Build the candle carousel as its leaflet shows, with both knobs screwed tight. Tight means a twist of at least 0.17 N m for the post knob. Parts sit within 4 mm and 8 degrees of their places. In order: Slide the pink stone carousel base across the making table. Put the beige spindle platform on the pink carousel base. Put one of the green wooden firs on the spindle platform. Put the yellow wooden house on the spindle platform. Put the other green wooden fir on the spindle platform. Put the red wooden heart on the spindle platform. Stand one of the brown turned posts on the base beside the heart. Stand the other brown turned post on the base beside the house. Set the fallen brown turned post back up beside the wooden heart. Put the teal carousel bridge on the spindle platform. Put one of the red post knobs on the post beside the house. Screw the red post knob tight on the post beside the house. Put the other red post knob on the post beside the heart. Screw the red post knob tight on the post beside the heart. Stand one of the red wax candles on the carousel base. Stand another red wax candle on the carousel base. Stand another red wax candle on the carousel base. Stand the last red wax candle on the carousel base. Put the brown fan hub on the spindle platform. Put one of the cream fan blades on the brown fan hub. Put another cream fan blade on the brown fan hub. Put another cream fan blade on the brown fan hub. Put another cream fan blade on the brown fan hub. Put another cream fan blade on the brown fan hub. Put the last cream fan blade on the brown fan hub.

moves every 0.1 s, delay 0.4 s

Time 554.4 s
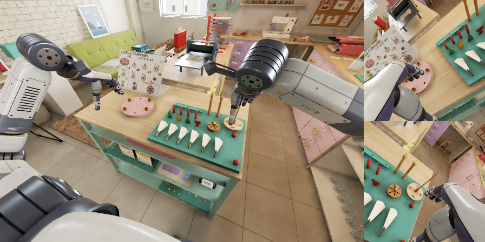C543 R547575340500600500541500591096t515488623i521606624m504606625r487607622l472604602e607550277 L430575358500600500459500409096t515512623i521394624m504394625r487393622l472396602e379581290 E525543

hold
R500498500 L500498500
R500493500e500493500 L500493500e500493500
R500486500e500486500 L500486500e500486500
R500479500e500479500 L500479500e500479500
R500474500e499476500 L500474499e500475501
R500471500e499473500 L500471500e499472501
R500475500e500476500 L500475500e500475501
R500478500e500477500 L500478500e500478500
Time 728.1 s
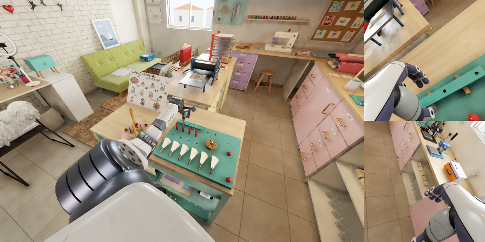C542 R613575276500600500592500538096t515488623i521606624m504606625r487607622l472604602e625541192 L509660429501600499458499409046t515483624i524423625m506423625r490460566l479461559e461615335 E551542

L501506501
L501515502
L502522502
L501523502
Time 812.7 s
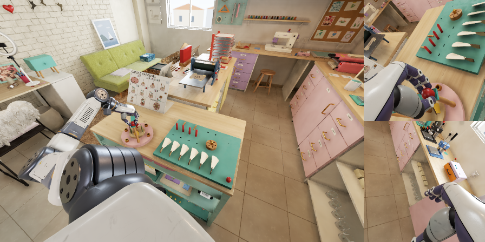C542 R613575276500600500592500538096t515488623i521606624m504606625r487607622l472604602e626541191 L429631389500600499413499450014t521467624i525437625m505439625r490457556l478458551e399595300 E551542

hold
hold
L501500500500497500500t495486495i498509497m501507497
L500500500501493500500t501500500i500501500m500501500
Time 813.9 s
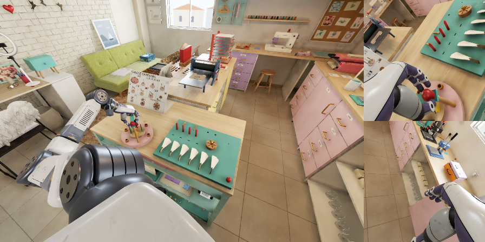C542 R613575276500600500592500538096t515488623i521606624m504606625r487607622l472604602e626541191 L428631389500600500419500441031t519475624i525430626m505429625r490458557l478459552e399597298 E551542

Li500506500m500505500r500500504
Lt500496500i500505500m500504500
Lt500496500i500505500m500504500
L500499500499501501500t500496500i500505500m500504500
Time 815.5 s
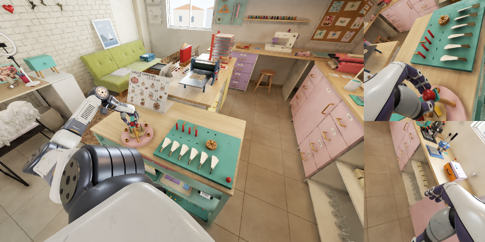C542 R613575276500600500592500538096t515488623i521606624m504606625r487607622l472604602e626541191 L429631389500600500406500466018t516471625i524438626m506438625r490459566l478461559e400594304 E551542

L500500500500515500500t500463482i497522491m500515493r500500497l500500498
L501499500500515500500r500500497l500500498
L501499500500515500500t498464483i498523491m500514493l500499498
L500499500500515500500t497464483r500499498l500499498e503489514
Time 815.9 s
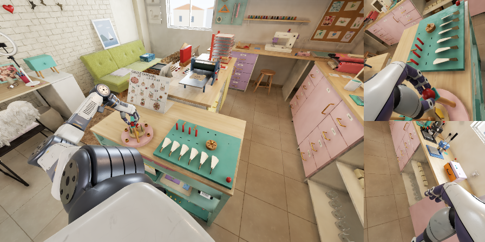C542 R613575276500600500592500538096t515488623i521606624m504606625r487607622l472604602e626541191 L428631389500600500401500486016t519469624i523437626m505440624r490460561l479461555e401592309 E551542

L500499500499513499500
Lt495464482r499499498l500499499
L501499499500503500500
Lt493464483m500512494r500499499l500499499
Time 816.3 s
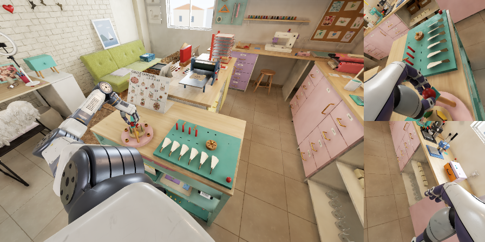C542 R613575276500600500592500538096t515488623i521606624m504606625r487607622l472604602e626541191 L428631389499600500400499506015t521468624i523436626m505441624r490460558l479460553e402589314 E551542

hold
L500499499500500500500t496470487i497519493m500510495
L500499499500496500500t496488496i499507498m500504498
L500499499500492500500t500501500i500499500m500499500r499501500l500500501
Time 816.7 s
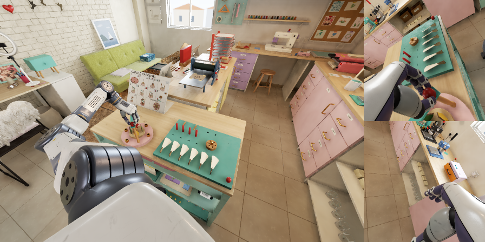C542 R613576276500600500592500538096t515488623i521606624m504606625r487607622l472604602e626541191 L429632389500600499401500515014t522468624i524436626m506441624r490459556l478459551e403587317 E551542

L500499499500493500500t500503500i500497500m500497500
Lt500504500i500496500m500495500
L500500500t497514500i500487499m500484500r500501502l501502502
Lt495513500i500489499m500485501r500501506l500501503
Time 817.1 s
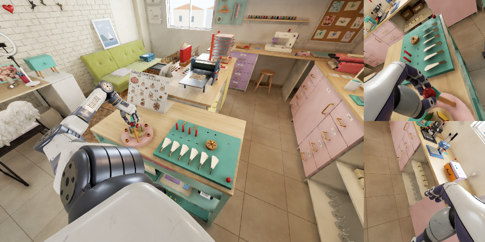C542 R613576276500600500592500538096t515488623i521606624m504606625r487607622l472604602e626541191 L428631389500600499401500511016t522469624i524435626m506441624r490458556l478458551e403587316 E551542

Lt495508500i500494499l501502505
Lt496502500m501497500r500500503
Li500501500m501500500r500500502l500500503
L500496500r500500502l500500502
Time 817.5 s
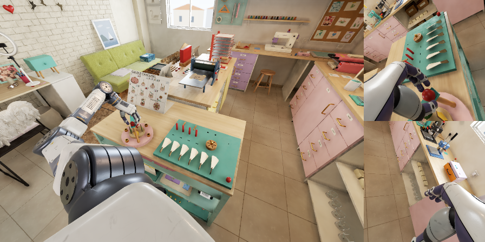C542 R613576276500600500592500538096t515488623i521606624m504606625r487607622l472604602e626541192 L428631389500600500400500507036t521479624i524426626m506429625r490460558l478460553e403588315 E551542

L501489500t499499500
L504482499r500500502l501500501
L511480496r500500502l501500501
L523481493500498500500
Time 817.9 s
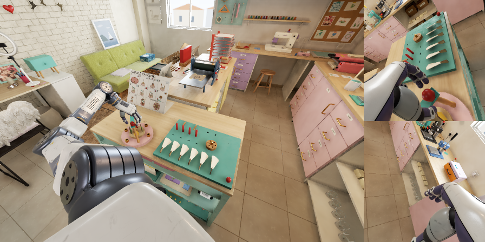C542 R613576276500600500592500538096t515488623i521606624m504606625r487607622l472604602e626541191 L428631389500600500400500507045t516483624i524423625m506423625r490460563l478461558e403588315 E551542

L536483490500493500500e496503492
L549487488500487500500
L559493486500482500500
L564499485500479499500
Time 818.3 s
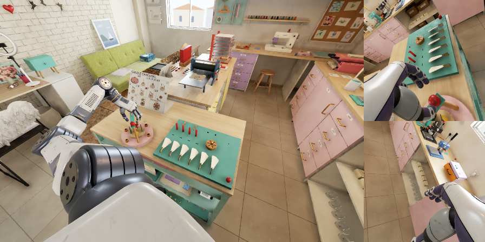C542 R613576276500600500592500538096t515488623i521606624m504606625r487607622l472604602e626541191 L431624388500600500400500506044t515483624i524424625m507424625r490460566l479461559e402587315 E551542

L567503485500479499500
L567506483500481499500e502503500
L568508481500482499500e503498507
L565511479500483499500
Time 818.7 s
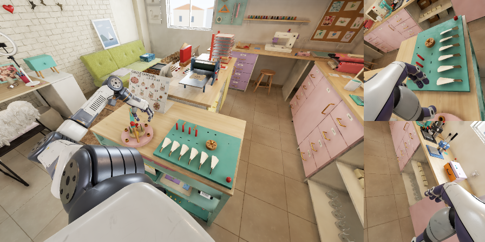C542 R613575276500600500592500538096t515488623i521606624m504606625r487607622l472604602e626541192 L452620384499600500401499487044t515483624i524424625m507424625r490460566l479461559e401590311 E551542

L564512478500484499500
L563514478501484499500
L562516478501485499500
L557517478500486499500
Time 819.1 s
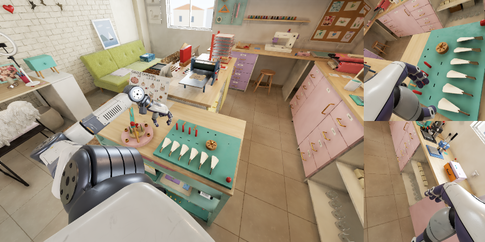C542 R613575276500600500592500538096t515488623i521606624m504606625r487607622l472604602e626541192 L479622377499600499408499462044t515483624i524424625m507424625r490460566l479461559e402591311 E551542

L547515481500489500500e523477540
L537513484500491500500e523479535
L531512487501491500500e524500524
L533513484501490499500e533540508
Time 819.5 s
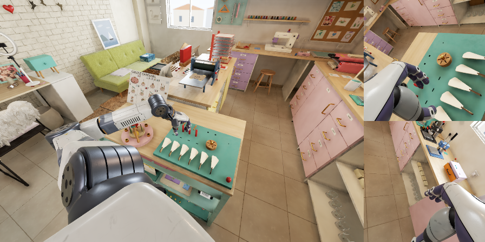C542 R613575276500600500592500538096t515488623i521606624m504606625r487607622l472604602e626541192 L504628368500600499418499443044t515483624i524424625m507424625r490460566l479461559e407588321 E551542

L540514479500489499500e544564499
L546517474500488500500e556569494
L550519469500487500500e564564489
L551522464500485500500
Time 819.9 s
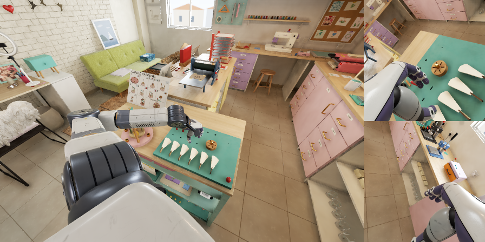C542 R613575276500600500592500538096t515488623i521606624m504606625r487607622l472604602e626541192 L518634361500600500427499432044t515483624i524424625m507424625r490460566l479461559e416582335 E551542

L550523459500483500500
L548523457501483500500e569547466
L544524456501483500500e564538461
L538523458500485500500
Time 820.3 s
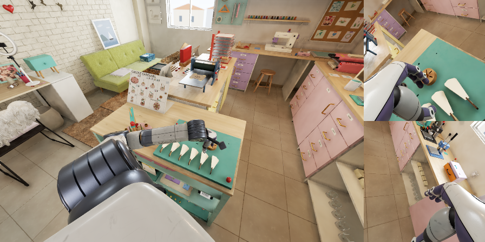C542 R613575276500600500592500538096t515488623i521606624m504606625r487607622l472604602e626541191 L537641350500600499439499421044t515483624i524424625m507424625r490460566l479461559e437608333 E551542

L529518466500488500500
L518513477500493500500
L508507490
L501503498500499500500
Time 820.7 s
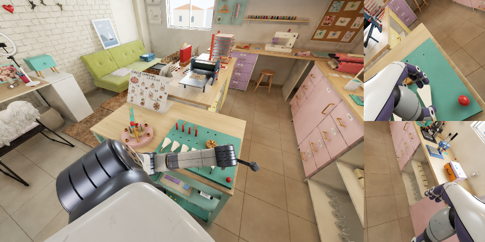C542 R613575276500600500592500538096t515488623i521606624m504606625r487607622l472604602e626541192 L556650333500600499460500408044t515483624i524424625m507424625r490460566l479461559e464627321 E551542

L499500500
hold
hold
hold
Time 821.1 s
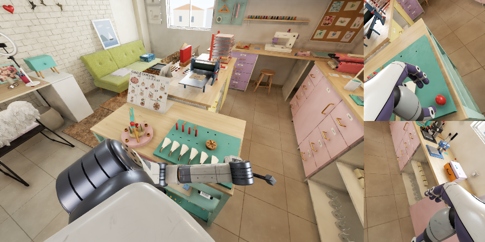C542 R613575276500600500592500538096t515488623i521606624m504606625r487607622l472604602e625541192 L562655325500600500468500405044t515483624i524424625m507424625r490460566l479461559e475632312 E551542

L501511501t500502500i500498500m500498500
L501523502500500501500
L500531501
L499530500
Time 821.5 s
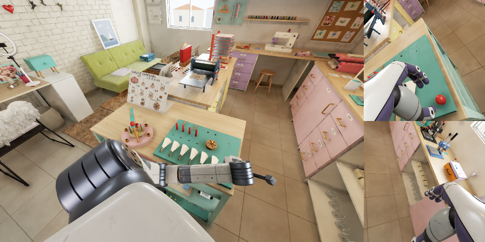C542 R613575276500600500592500538096t515488623i521606624m504606625r487607622l472604602e626541192 L562655325500600499469500405044t515483624i524424625m507424625r490460566l479461559e475632312 E551542

L498528499e492501498
L498523500
L499514501
hold
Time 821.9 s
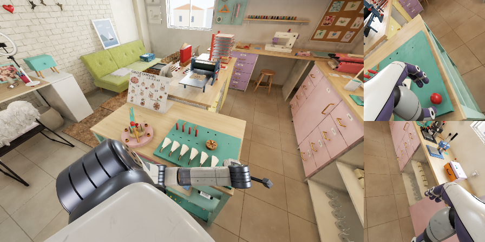C542 R613575276500600500592500538096t515488623i521606624m504606625r487607622l472604602e626541191 L563664326499600499469499405047t515484624i524422625m507422625r490460566l479461559e474633310 E551542

hold
hold
L500500500
Lt500494500i500506500m500506500
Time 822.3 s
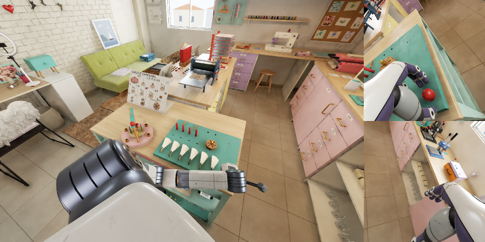C542 R613575276500600500592500538096t515488623i521606624m504606625r487607622l472604602e626541191 L562671326499600499469499405048t515484624i524422625m507422625r490460566l479461559e472633309 E551542

Lt500488500i500512500m500512500
Lt500488500i500512500m500512500
Lt500489500i500511500m500511500
Lt500498500i499501500m500502500
Lt501493498i499503499m500503499r500500498l500500499
Lt501488496i499506498m499505497r500500497l500500497
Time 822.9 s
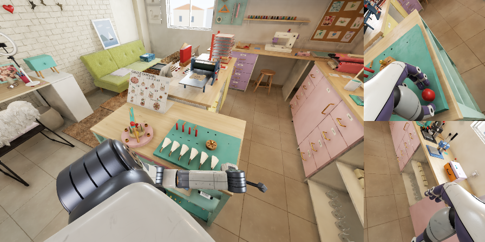C542 R613575276500600500592500538096t515488623i521606624m504606625r487607622l472604602e626541191 L562671326500600499469499405031t515476624i524430625m507430625r490460566l479461559e472633309 E551542

Lt501487496i499508498m499507497l501500497
Lt501488497i499508498m500507498r500500497
Lm500507498r500500497l501499498
Lt501487496l500500498
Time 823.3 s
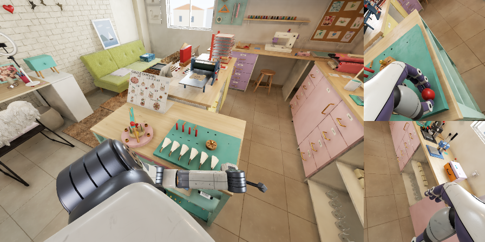C542 R613575276500600500592500538096t515488623i521606624m504606625r487607622l472604602e626541191 L562671326500600499469499405019t515470624i524435625m507436625r490460565l479461559e472633309 E551542

L500498500r500500497l500500498
L499495501
L494488503r500499497l500499498
L486484506
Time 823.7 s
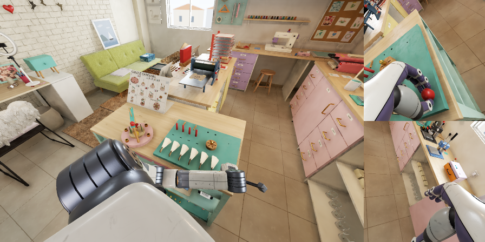C542 R613575276500600500592500538096t515488623i521606624m504606625r487607622l472604602e626541191 L562671326500600499469499405018t515470624i524437625m506437625r490460561l479460555e472633309 E551542

L476481512
L468480518r500499499l500499498
L458477526
L451474531e453480523
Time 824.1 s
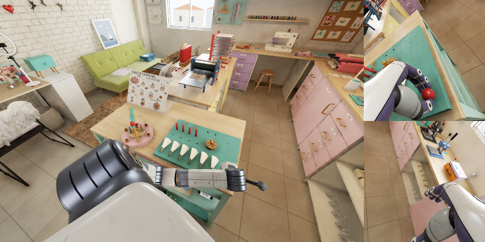C542 R613576276500600500592500538096t515488623i521606624m504606625r487607622l472604602e625541191 L561668326500600500469499405017t515469624i524437625m506437625r490460558l478460553e471633310 E551542

L447474534500498501500t500487496r500499499e449474523
L447475535500496501500e450471519
L446477536500492500500e452470514
L446478537500489500500
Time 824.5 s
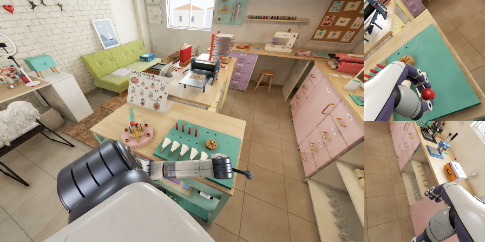C542 R613575276500600500592500538096t515488623i521606624m504606625r487607622l472604602e626541191 L547660334500600500469500405017t515469624i524437625m506437625r490459557l478459551e460630315 E551542

L445478540500486500500
L446478541500484500500
L446480540500482501500
L447481538501481501500
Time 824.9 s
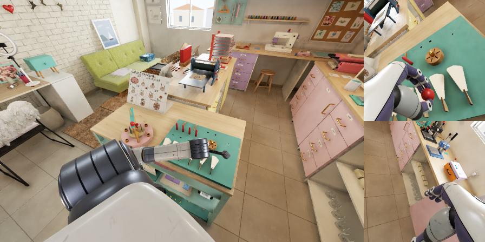C542 R613576276500600500592500538096t515488623i521606624m504606625r487607622l472604602e626541191 L525650348500600500476500403017t515469624i524437625m506437625r490458556l478459551e439619322 E551542

L447482539501480501500
L447482541501480501500e480485493
L446482543501481501500e485488493
L445482544501481501500e489492494
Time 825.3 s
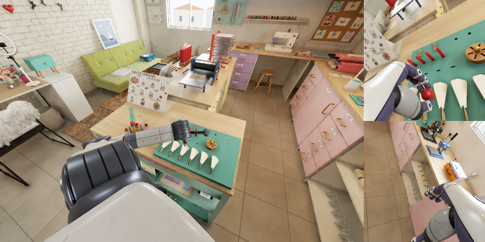C542 R613575276500600500592500538096t515488623i521606624m504606625r487607622l472604602e626541191 L503641364500600499498499400017t515469624i524437625m506437625r490458556l478459551e423607324 E551542

L445483543501480500500e493495496
L447483541501480500500
L447484541501480501500
L446485542501479501500
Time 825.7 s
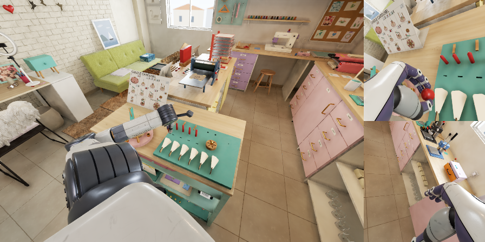C542 R613576276500600500592500538096t515488623i521606624m504606625r487607622l472604602e626541191 L481634381500600500525500403017t515469624i524437625m506437625r490458556l478459551e414601321 E551542

L446486542501477501500e503488514
L447487541501476501500e504484518
L447488542501474502500e507480523
L447489543501472502500e512477528
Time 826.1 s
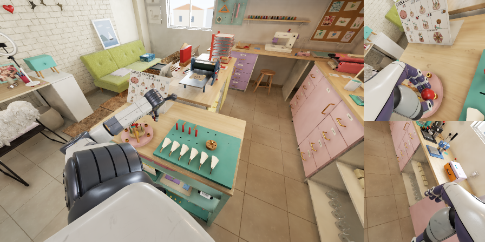C542 R613575276500600500592500538096t515488623i521606624m504606625r487607622l472604602e626541192 L459627398500600501551501414017t515469624i524437625m506437625r490458556l478459551e412599320 E551542

L450492540501469502500e515472531
L453494537501467502500
L463497527501470502500
L474499518501474502500
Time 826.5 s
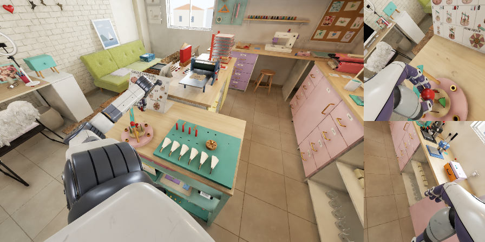C542 R613575276500600500592500538096t515488623i521606624m504606625r487607622l472604602e626541191 L438622414499600501577501436017t515469624i524437625m506437625r490458556l478459551e414593327 E551542

L482502511501477502500e523488520
L485503508501478501500e527494519
L490508503501481501500e523498514
L496513499500484501500e520501510
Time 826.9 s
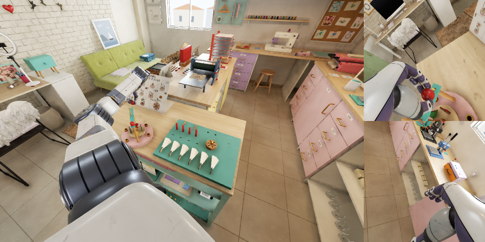C542 R613575276500600500592500538096t515488623i521606624m504606625r487607622l472604602e626541191 L421620427498600500596502473017t514469624i524437625m506437625r490458556l478459551e421582339 E551542

L499510498500490502500
L500504499
hold
hold
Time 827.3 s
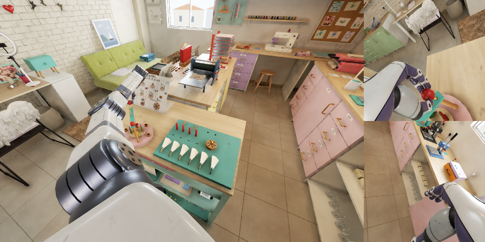C542 R613576276500600500592500538096t515488623i521606624m504606625r487607622l472604602e626541191 L415623429496600500600504502017t514469624i524437625m506437625r490458556l478459551e431579346 E551542

hold
hold
hold
L500499500
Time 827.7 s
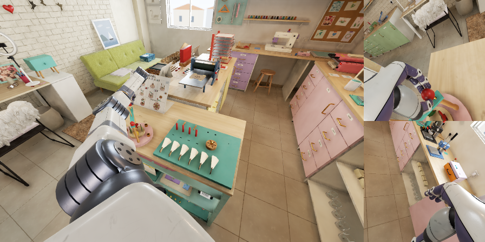C542 R613575276500600500592500538096t515488623i521606624m504606625r487607622l472604602e626541191 L415624429495600500600505508017t514469624i524437625m506437625r490458556l478459551e434579348 E551542

hold
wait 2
L498505499499500495500
L497510498498500492500
L497512498499500493500
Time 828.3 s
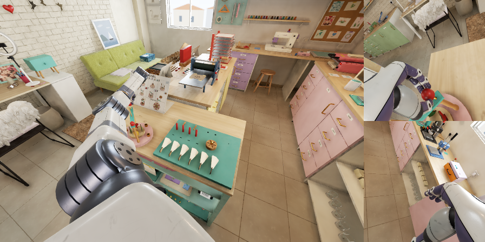C542 R613575276500600500592500538096t515488623i521606624m504606625r487607622l472604602e626541191 L415624429495600500600505508017t514469624i524437625m506437625r490458556l478459551e434579348 E551542

L499511499
L500506500500500499500
L500502500
hold
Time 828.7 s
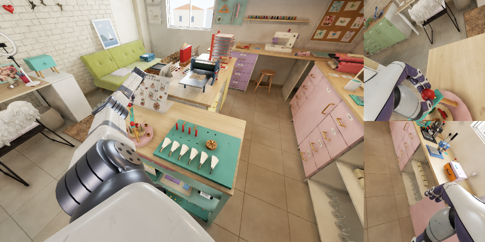C542 R613575276500600500592500538096t515488623i521606624m504606625r487607622l472604602e626541191 L415626428502600498600498508017t514469624i524437625m506437625r490458556l478459551e434579348 E551542

hold
hold
hold
L500501500500500499500
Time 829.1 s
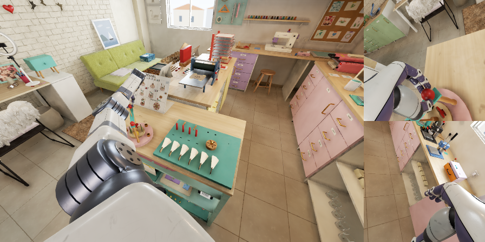C542 R613575276500600500592500538096t515488623i521606624m504606625r487607622l472604602e626541191 L415629428504600498600496508017t514469624i524437625m506437625r490458556l478459551e434580347 E551542

L500502500
L500503500
L500504500
L500505500
L500504500
Lt502487496i499507498r499499500
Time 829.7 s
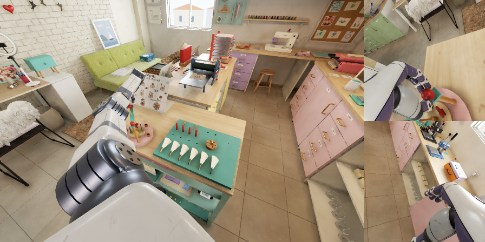C542 R613575276500600500592500538096t515488623i521606624m504606625r487607622l472604602e626541191 L415629428505600498600496508017t514469624i524437625m506437625r490458556l478459551e434580347 E551542

hold
hold
L500500501501505502500t503479493i498511497m500510496l500500501
L500500500502511504500t504471488i498515494m499514493
